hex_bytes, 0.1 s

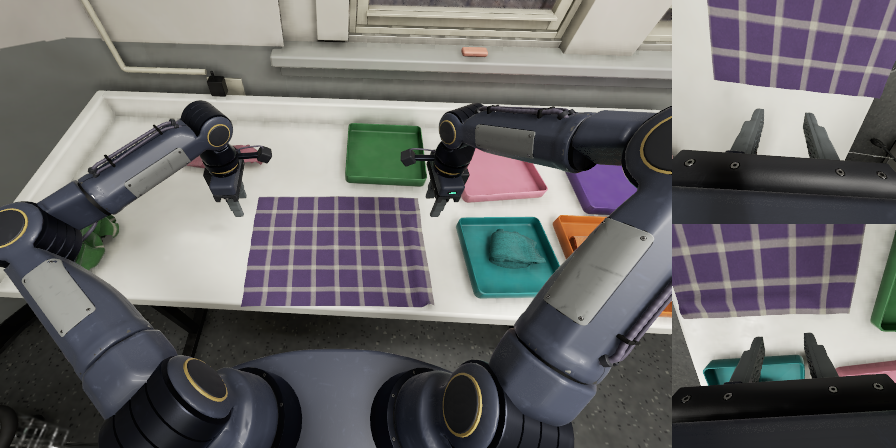R 230 595 457, 0 100 0, -3 0 100, 44. L -227 594 457, 1 100 -1, 4 -1 -100, 44. Base. Head 0 56. Camera 741, 0 83 56, 100 0 0

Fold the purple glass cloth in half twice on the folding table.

80080080080080080099A80080080080080080099481C8187E2800800
